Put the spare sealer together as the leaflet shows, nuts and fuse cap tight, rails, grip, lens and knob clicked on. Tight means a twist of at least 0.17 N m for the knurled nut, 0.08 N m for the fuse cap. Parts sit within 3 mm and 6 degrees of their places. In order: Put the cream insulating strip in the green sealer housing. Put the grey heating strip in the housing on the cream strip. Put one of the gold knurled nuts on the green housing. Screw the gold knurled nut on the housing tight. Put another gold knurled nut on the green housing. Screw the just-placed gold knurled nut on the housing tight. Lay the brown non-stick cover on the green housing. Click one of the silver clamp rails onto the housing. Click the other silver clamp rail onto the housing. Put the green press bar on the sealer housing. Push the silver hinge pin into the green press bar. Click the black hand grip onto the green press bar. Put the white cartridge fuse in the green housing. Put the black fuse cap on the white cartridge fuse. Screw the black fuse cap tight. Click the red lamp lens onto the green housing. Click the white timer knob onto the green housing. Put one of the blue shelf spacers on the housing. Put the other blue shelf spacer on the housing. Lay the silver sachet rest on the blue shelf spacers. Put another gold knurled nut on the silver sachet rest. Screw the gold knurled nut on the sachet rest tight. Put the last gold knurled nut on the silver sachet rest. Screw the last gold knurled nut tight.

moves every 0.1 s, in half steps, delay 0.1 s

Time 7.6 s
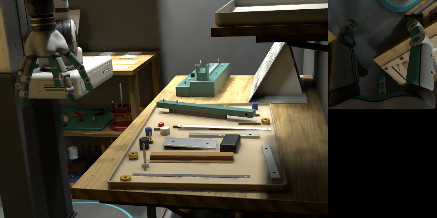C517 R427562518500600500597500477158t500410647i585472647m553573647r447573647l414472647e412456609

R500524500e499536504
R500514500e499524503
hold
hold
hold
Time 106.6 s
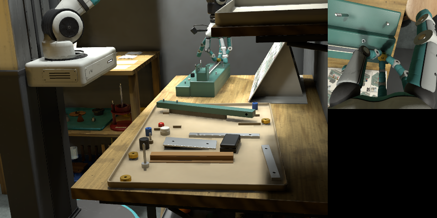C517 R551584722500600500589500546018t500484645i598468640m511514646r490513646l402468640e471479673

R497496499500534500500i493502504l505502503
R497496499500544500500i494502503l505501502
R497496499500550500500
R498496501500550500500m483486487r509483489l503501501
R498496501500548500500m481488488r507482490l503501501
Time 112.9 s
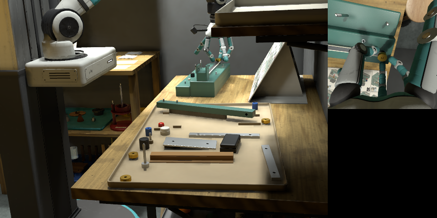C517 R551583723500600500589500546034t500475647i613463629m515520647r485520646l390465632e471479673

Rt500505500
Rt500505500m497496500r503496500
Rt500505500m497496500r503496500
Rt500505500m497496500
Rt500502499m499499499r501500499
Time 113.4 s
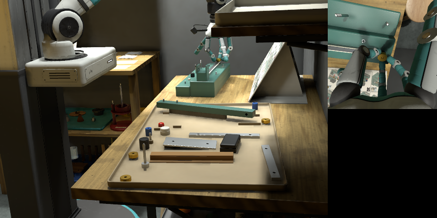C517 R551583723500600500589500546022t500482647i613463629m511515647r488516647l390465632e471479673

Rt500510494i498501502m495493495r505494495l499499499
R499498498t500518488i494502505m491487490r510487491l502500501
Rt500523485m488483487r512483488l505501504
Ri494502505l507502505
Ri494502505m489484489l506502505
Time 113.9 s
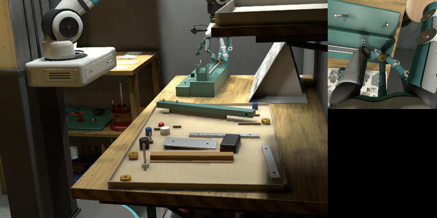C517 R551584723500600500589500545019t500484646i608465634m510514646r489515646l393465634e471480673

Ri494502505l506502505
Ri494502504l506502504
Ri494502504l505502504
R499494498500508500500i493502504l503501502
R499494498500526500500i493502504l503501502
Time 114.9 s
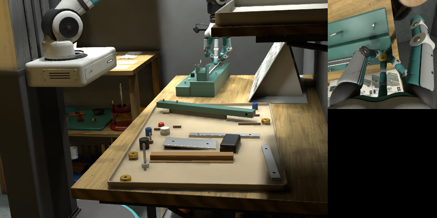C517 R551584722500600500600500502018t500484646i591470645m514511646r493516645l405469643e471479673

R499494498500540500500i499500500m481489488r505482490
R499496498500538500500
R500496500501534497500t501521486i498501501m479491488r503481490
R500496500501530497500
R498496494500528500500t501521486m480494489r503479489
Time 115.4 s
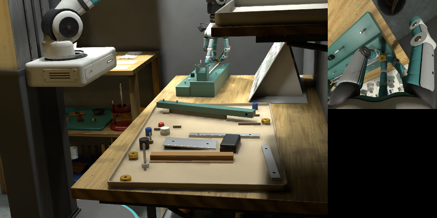C517 R551584723500600500596500472017t500485645i590471645m513508645r492517646l405469643e471479673

R497496493500524500500
R497496493500520500500t501520487m481496491r504478488
R496496491500518500500t501520487r504477488
R496496491500514500500t501520487m480497491
R496496491498510501500t502519487m480498491r503476487
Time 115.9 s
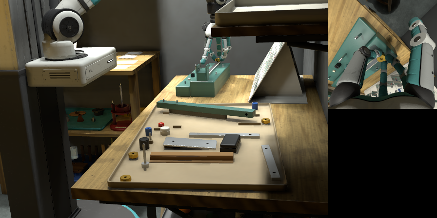C517 R551583723501600501588500452016t500486645i589471645m512508644r493518646l405469643e471479673

Rt502519487r503475486
Rt502519487m479499491r503474486
Rt502519488
Rt502519488r502473486
Rt502519487m479500491r502473485
Rt503519488m478500492r502472485
Rt503519488m478501492
Rt503519487r502472484
Rt503519487r502471484
Rt503519487
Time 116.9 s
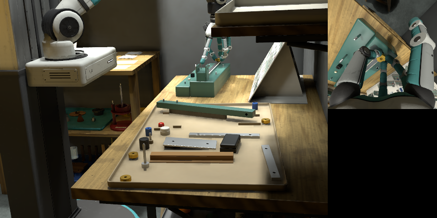C517 R551583723501600500587500451017t500485645i589471645m505515645r492517646l405469643e471479673

Rt503521487m487493492r500473486
Rt503521487
Rt503521486m488492492r500472485
Rt503521486m489492492
Rt503521486r499472485
Rt503521486m490492493
Rt503521486
Rt503522486r499472485
Rt501511494m495496497r500485494l497499498
Rt500500499m499500500r501500500l499500500
Rt500499500m500501500r499500500
Rr499500500
Rt500500499m499501499r498500500
Rt500499500i502499499m500501499r498500500
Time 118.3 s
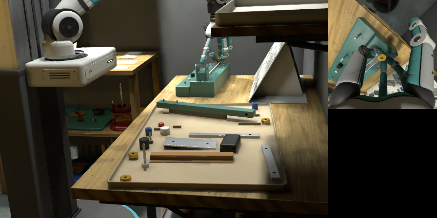C517 R551583723500600500587500450022t500482646i589471645m508516646r491518646l405469643e471479673

Rt500494500i506498497m503504499r495503500l496499497
Rt500493501i513496492m505505500r493504500l490497493
Ri515495491m507505500r495503500l487496491
Rt500498500i515495490m504502501r498501500l488496490
Ri512496491m502500501r500499500l492497493
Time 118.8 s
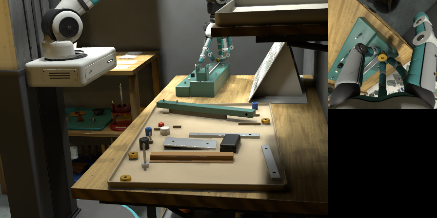C517 R551583722500600500587500450035t500475647i602467638m513521646r485522646l395466636e471479673

Ri508497493l493498494
Rl494498495
Ri503499497m500499500
hold
R497496499500488500500
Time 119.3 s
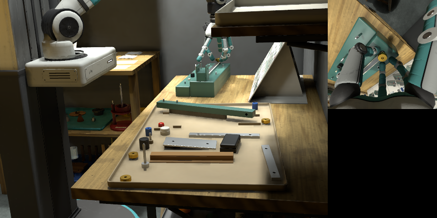C517 R551583722500600500587500450034t500475646i612464630m514521647r485520646l388464630e471479673

R497496499500468500500
R499498498500446500500
R499498498500430500500
R499498498500422500500
R497498497500418500500
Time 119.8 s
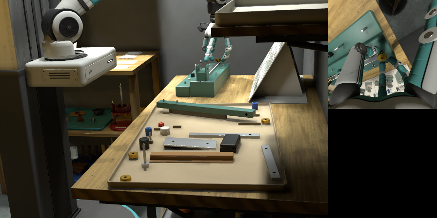C517 R551583722500600499600500493034t500475646i613463629m514520647r485520646l388464630e471480673

R497498497500426500500
R499496498500442500500
R499496498500462500500
R497498499
hold
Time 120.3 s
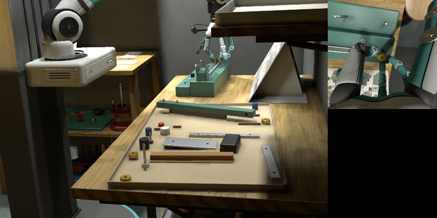C517 R551583722500600499589500546034t500475646i613463629m514520647r485520646l388464630e471479673

R497498499500500500500
hold
hold
R497480499
R497464499
R497458499
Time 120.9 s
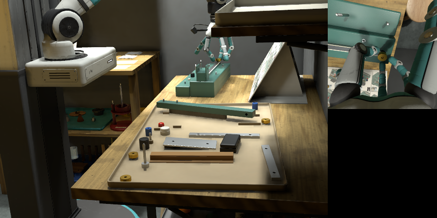C517 R551581722500600499589500546034t500475646i613463629m514520647r485520646l388464630e471478672

R497466499
R499478498
hold
hold
hold
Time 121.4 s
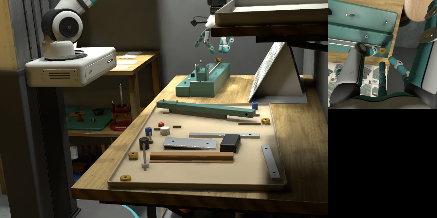C517 R551575722500600499589500546034t500475646i613463629m514520647r485520646l387464630e470477672

hold
R497468499t500499500m501501500r499501500
R496438495
R490416480502498499500
R482414460500496500500t500499500
R470444424500494500500
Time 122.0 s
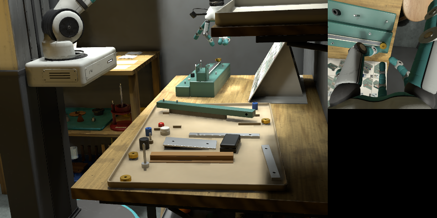C517 R550562719500600500589500546036t500475646i613463629m515521647r485521646l388464630e465469667

R461486393500490500500
R457508377500490500500
R454514376498490501500
R452516377498488501500
R454516376498488501500
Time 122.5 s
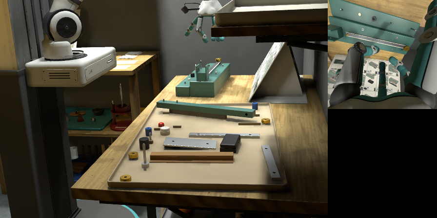C517 R540560693501600500585499553037t500474646i613463629m515521647r484521646l387464630e454457654

R454516376498490501500
R454516376500490500500
R454516376500490500500
R454516376498488501500
R455516378498488501500
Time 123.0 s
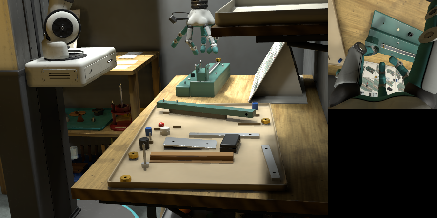C517 R526565656501600501578499563037t500474646i613463629m515521647r484521646l387464630e439449639

R455516378498490501500
R456516376498490501500
R455516374498488501500
R456516376498488501500
R454516376498490501500
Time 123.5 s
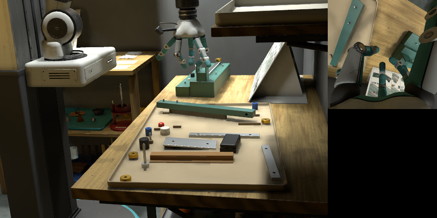C517 R515570626500600501571499570037t500474646i613463629m515521647r484521646l387464630e433447633

R456516376498490501500
R456516376496490500500
R455518374496488500500
R455518374498488501500
R456516376498490501500
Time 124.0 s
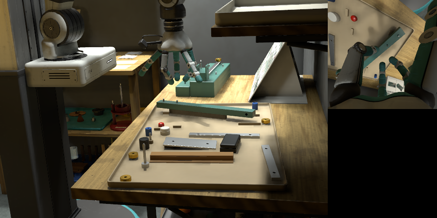C517 R503575592501600500563499577037t500474646i613463629m515521647r484521646l387464630e432447625

R456516376498490501500
R455518374498488501500
R455518374498488501500
R458516375496490501500
R458516375496490501500
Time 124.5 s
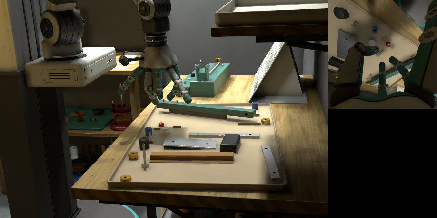C517 R489580555500600501554499584037t500474646i613463629m515521647r484521646l387464630e435451608

R455518374498488501500
R455518374498488501500
R457520377498490501500
R462524386497490499500
R473532418
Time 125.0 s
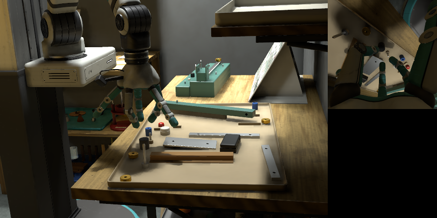C517 R476586522500600501545499589037t500474646i613463629m515521647r484521646l387464630e436461589

R484534453498496501500
R494522479
hold
hold
hold
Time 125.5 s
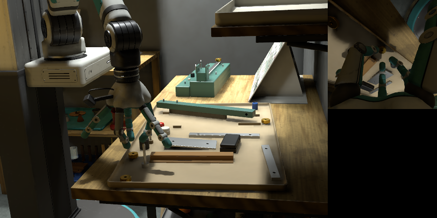C517 R473592513500600501542499591037t500474646i613463629m515521647r484521646l387464630e437465583

hold
R498498501
R499498503
R499500503
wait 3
R497512499498506501500
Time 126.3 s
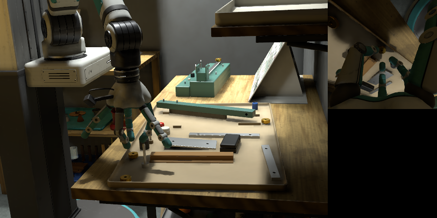C517 R473592513500600500542500591037t500474646i613463629m515521647r484521646l387464630e437465583

R497526497498510501500
R497528499500508500500
R498522501
R499520503
R499518503
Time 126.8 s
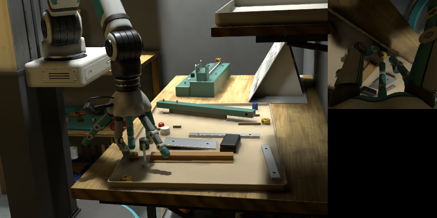C517 R473598512500600500547500588037t500474646i613463629m515521647r484521646l387464630e439469580

R498510501
hold
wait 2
Rt500503500m498497500r502498500
Rt500504500m497496500r503497500
Rt500504500m497496500r503497500
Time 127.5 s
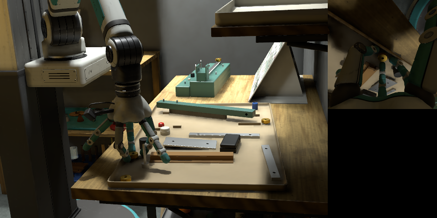C517 R473600512500600500547500588036t500474646i613463629m515521647r485521646l387464630e439469580

Rt500504500m497496500r502496500
Rt500504500m497496500r502496500
Rt500504500m497496500r502496500
Rt500504500m497495500r503496500
Rt500504500m497495499r503496500
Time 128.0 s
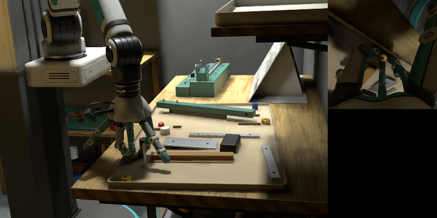C517 R473600512500600500547500588023t500481646i613463629m511515647r488516647l387464630e439469580

Rt500503498m497496498r502497498
Rt500512493i497501503m493490493r507491494l503501502
Rt500520487i495502505m488485488r511485489l506502505
Rt500522486i494502505m487484487r512484488l506502505
Rt500522486i494502505m487484487r513484488l506502505
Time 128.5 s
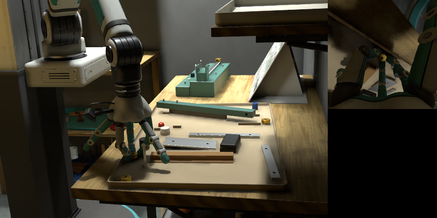C517 R473600512500600500547500588018t500483646i610464632m510513646r489514646l391465633e439469580

Ri494502505l506502505
Ri494502505l506502505
Ri494502504l506502504
Ri494502504l506502504
R499490503i494502504l506502504
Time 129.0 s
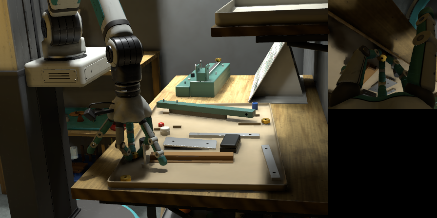C517 R473600512500600500547500588017t500483646i602467638m509513646r489514646l399467639e439469580

R499478503i493502504l506502504
R499464503
R499454503
R498462501i496501502l501500500
R500480500
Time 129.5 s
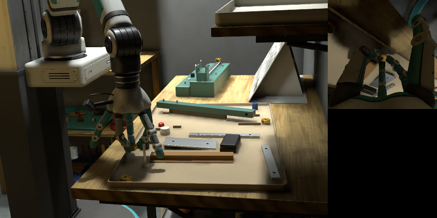C517 R473593512500600500547500588017t500483646i593470643m509513646r489514646l406470644e437465583

hold
Rt500521487i498501501l502500501
hold
R503494518499502498500
R513488544499508498500
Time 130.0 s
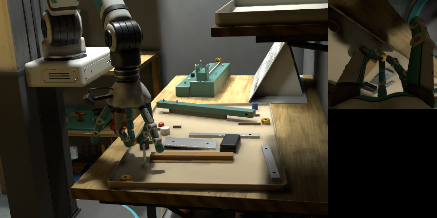C517 R473592512500600500547500588017t500484646i590471645m509513646r489514646l408470644e437465583

R527480575500516500500
R539476605500522500500
R545472622500524500500
R545470626500524500500
R545470626500524500500
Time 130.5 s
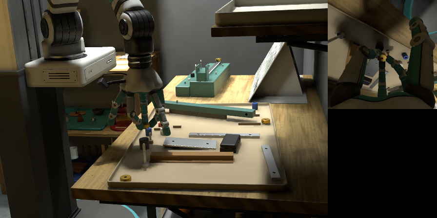C517 R483586537500600499562501579017t500484646i590471645m509513646r489514646l409470645e437455602

R544472624502526499500i499500500r514485488
R544472624502526499500
R546472624502524499500
R547470626502524499500
R547470626502526499500
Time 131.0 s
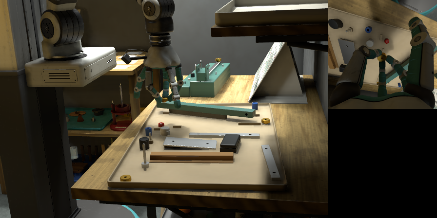C517 R495579568500600498577501563017t500484646i589471645m510513646r489514646l409470645e435449616

R547472626502526499500
R546472624502524499500
R546472624504524499500
R546470624504526499500
R546470624502526499500m486485487
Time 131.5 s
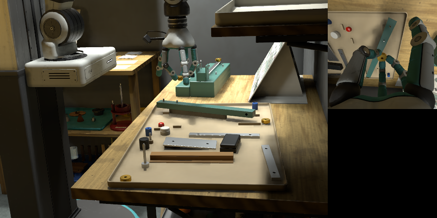C517 R509571606500600498591501541017t500484646i589471645m510513646r490514646l409470645e432446630

R547470626502524499500
R547472626502524499500
R548472623502526499500
R548472623502526499500
R547472626504526499500
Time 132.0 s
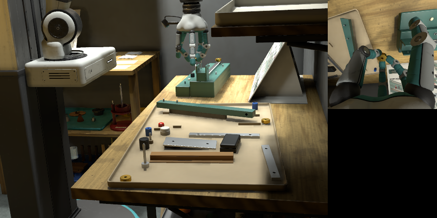C517 R521565636500600498598501520017t500484645i589471645m510513646r490514646l409470645e435447636

R542488614504522499500
R537520595502518499500
R525550565502514499500
R512572530
R503570503
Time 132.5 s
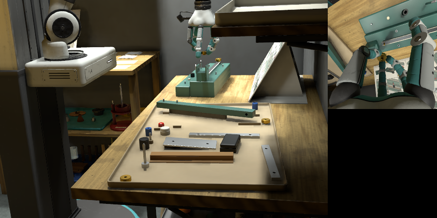C517 R532569665500600498600500500017t500484645i589471645m510513646r489514646l409470645e449453645

R499550496t500520487m485485487r514484487
R499526498
R499508498
R497500499
hold
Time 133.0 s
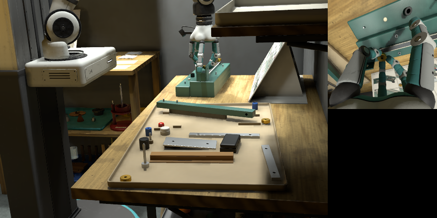C517 R533579665500600499600500500017t500484645i589471645m510513646r489514646l409470645e453455646

hold
R499504496
R496512495502502499500
R496516495
R497514497502500499500
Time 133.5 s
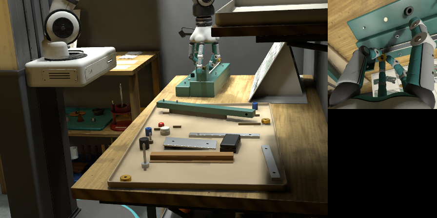C517 R532581664500600499600500500017t500484645i589471645m510513646r489514646l409470645e454456646

R497508499
Rm485486488
hold
hold
Rt500510494m492492494r508491494
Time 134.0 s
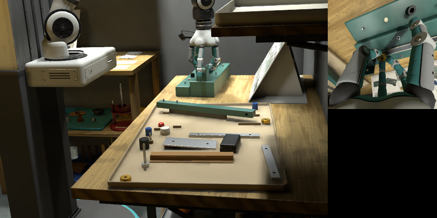C517 R532583664500600500600500500017t500484645i589471645m509513646r489514646l409470645e455456646

Rt500499500m500499500r501500500
Rm501500500r500501500
Rm500501500r500501500
Rt500500499m500501499
Rm500501499r500501499
Rt500498499m501502499r499502499
Rt500498500m501502500
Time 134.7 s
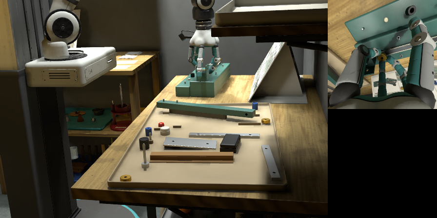C517 R532583664500600500600500500022t500481646i589471645m511515646r488516647l409470645e455456646

hold
Ri509497495m501502501l492498495
Rt500499501i516495491r500501501l487496492
Ri516495491m501502500l484495489
Rt500499501i515495490l487496491
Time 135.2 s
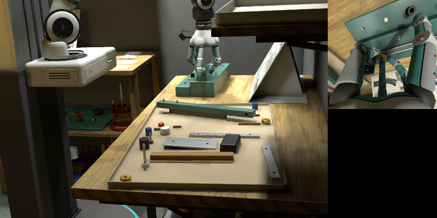C517 R532583664500600500600500500027t500479646i602467638m513517647r487518647l398467638e455456646

Ri509497492l490497492
Rt500499500
Ri504499496l497499497
hold
Rl498500498
R499498496l497499497
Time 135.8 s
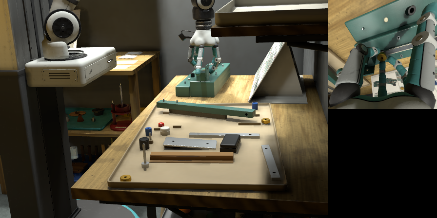C517 R532583664500600500600500500029t500477646i608465634m513518646r487518647l389464631e455456646

hold
Ri502499498
hold
R497496499500498500500
R497482499500492500500
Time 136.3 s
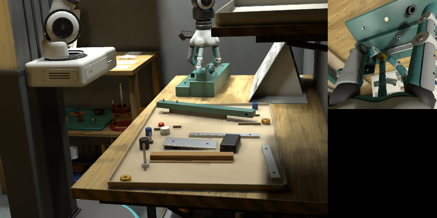C517 R532583664500600500600500500029t500477646i608465634m513518646r487518647l388464630e455456646

R497470497500486500500
R497476497
hold
hold
hold
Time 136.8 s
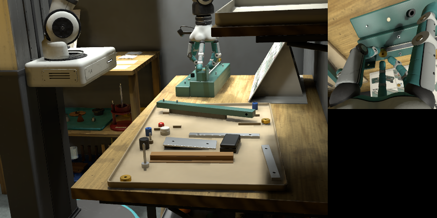C517 R532579664500600500600500507029t500477646i608465634m513518646r487518647l388464630e452455645

Rt500508500i506498494m497495500r496505499
hold
Rt500507500m497495500r492511504
Rm497496500r492511504
Rr492511503
Rr492511502
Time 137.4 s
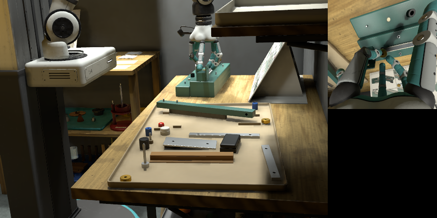C517 R532579664500600500600500507028t500485647i610464632m510513647r479529650l388464630e453455645

Rr492511502
Rr492511501
Rr492512501
Rr491512500
Rr491512499
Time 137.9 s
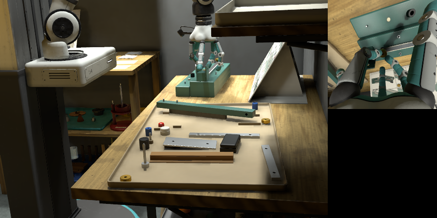C517 R532579664500600500600500507040t500485647i610464632m509512647r468545652l388464630e453455645

Rr491512499
R497500499500496500500r491512498
R497508499500478500500r492512497
R499516498500470500500r492512496
R499512498500516500500r492511496
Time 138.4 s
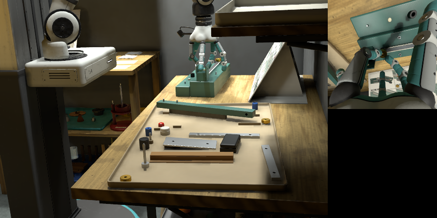C517 R532580664500600500599500517054t500485647i610464632m508511646r455562649l388464630e454455645

R497508497500570500500t500501500r491511495
R497508497500598500500m500503502r492511495
R497506499500604500500t500502500r492511494
R497506499500604500500m498504502r492511493
R497508499500604500500r492510493
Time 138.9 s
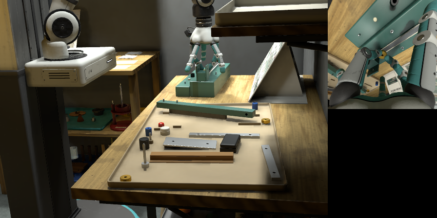C517 R532580664500600500586500449067t500486647i610464632m508510646r443579642l388464630e454455645

R497508497500604500500m500504503r492510492
R497506497500604500500
R497506497500598500500
R497500497501534502500t500499500i501500499m503501500r496507494
R497494497501452502500t500498500m504502500
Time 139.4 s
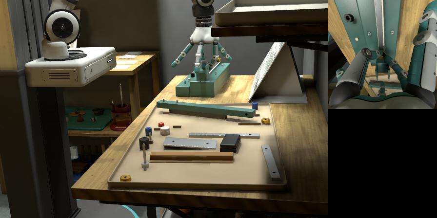C517 R533580664501600500518499402075t500487647i610464632m506511646r435589634l388464630e453455645

R497490497500408500500t500496500m506502500
R497490499500400500500t500497500i502499498m502501500
R497494499500398500500t500500501m499500500
R497498499500398500500t500502500
R497500499500398500500m498499500
